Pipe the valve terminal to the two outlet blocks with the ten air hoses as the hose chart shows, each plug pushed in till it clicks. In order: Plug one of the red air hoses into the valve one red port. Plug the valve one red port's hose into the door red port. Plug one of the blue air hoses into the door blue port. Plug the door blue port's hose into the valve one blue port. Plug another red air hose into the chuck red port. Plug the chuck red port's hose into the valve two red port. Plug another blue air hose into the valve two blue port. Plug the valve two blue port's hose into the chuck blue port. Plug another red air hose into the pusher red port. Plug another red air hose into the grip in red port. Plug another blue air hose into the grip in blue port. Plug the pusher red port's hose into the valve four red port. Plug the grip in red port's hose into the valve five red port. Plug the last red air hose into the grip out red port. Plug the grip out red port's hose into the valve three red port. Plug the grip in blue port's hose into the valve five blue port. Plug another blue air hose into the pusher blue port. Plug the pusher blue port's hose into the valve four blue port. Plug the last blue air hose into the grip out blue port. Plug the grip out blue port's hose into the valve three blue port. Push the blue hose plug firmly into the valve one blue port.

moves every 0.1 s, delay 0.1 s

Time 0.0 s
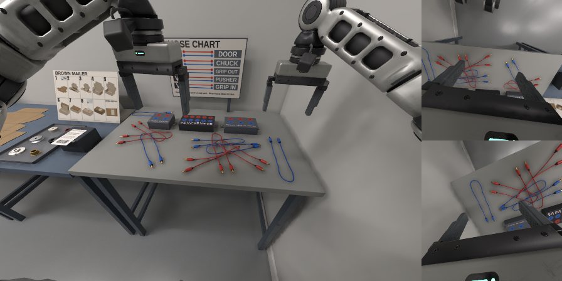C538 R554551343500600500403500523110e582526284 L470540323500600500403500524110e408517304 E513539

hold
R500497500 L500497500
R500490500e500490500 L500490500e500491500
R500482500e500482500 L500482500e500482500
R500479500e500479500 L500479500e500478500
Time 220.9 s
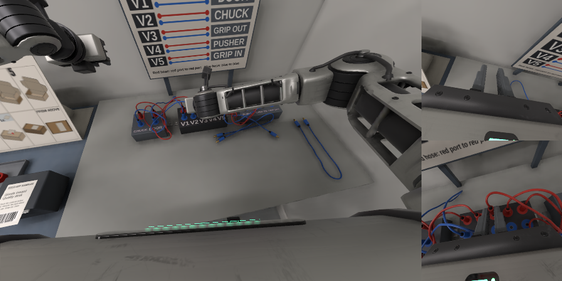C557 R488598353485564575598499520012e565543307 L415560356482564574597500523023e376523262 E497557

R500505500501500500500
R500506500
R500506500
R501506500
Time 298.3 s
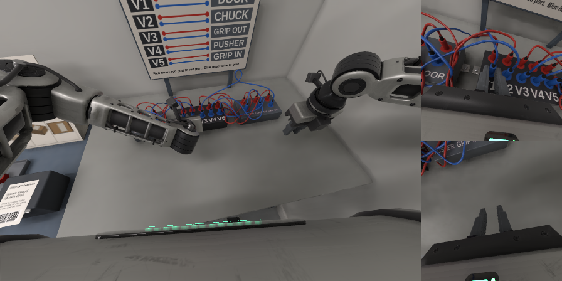C557 R562594315497599514598500520023e622526266 L472605341483553583598500520012e418542299 E497557

L500501501499500500500
hold
hold
hold
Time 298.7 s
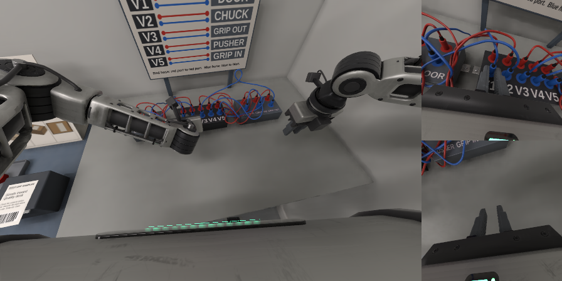C557 R562594315497599514598500520023e622526266 L472605341482553583598500520012e418541298 E497557

hold
hold
hold
hold
L500500501
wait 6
L500499501
hold
hold
L501498501
hold
hold
hold
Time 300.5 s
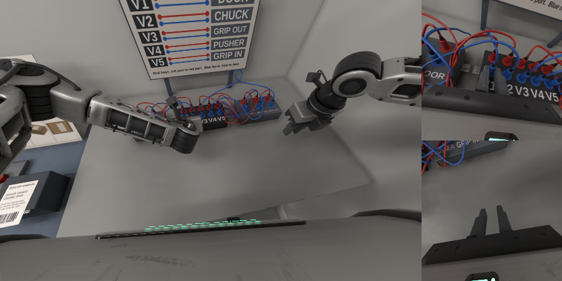C557 R562594315497599514598500520023e622526266 L472605341482554582598501521012e418541298 E497557

L500497501
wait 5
L500496501
hold
L501495501
hold
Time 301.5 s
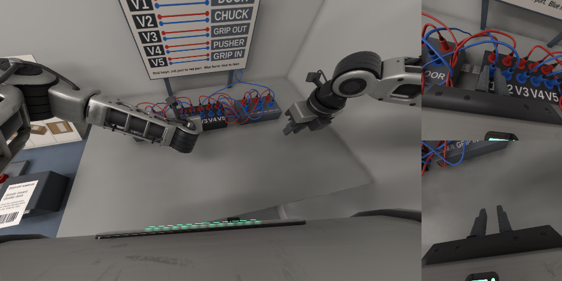C557 R562594315497599514598500520023e622526266 L472605341483555582598500520012e418541298 E497557

hold
L500495501
hold
L501495501
L501495501
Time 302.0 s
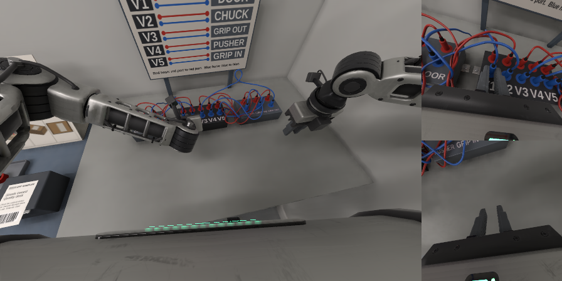C557 R562594315497599514598500520023e622526266 L472604341483555582598501521012e418541298 E497557

hold
L500495501
L500495501
hold
hold
L500500500500500500500
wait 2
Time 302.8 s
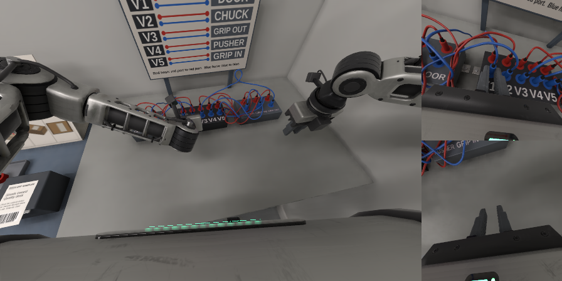C557 R562594315497599514598500520023e622526266 L472604341483555582598500520012e417541298 E497557

hold
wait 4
L500500500500500500515
L500500500500500500507
hold
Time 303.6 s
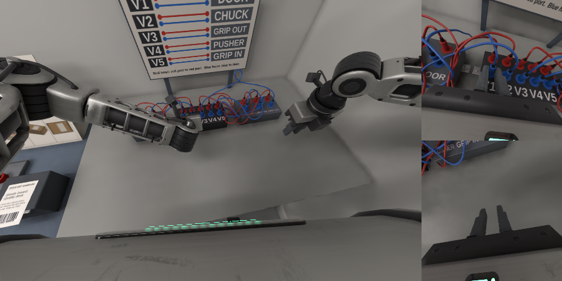C557 R562594315497599514598500520023e622526266 L472604341483555582598500520023e417541298 E497557

L500498500501500500500
L500495500
L500496500501500500500
hold
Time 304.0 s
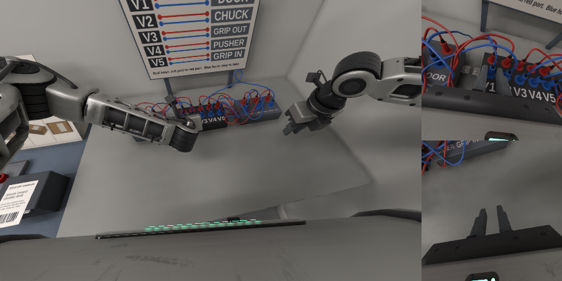C557 R562594315497599514598500520023e622526266 L472602341483554583598500521019e417540298 E497557

hold
hold
L501500500500500500481
hold
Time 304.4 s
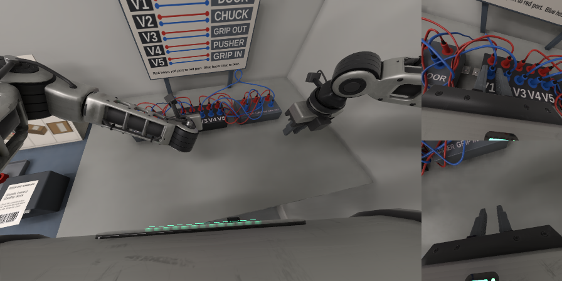C557 R562594315497599514598500520023e622526266 L472602341483553583598500521012e417540298 E497557

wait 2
L500498500
L500496500
L500492500
L500488500
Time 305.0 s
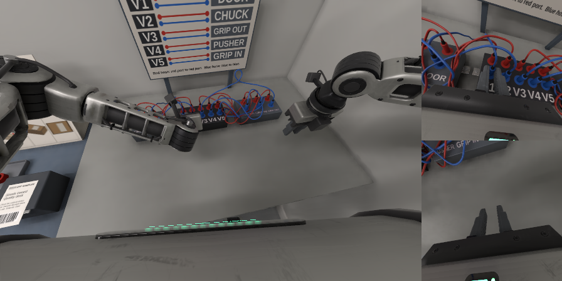C557 R562594315497599514598500520023e622526265 L472602341483554582598500520012e417539298 E497557

L500488500
L500493500
L500495500
hold
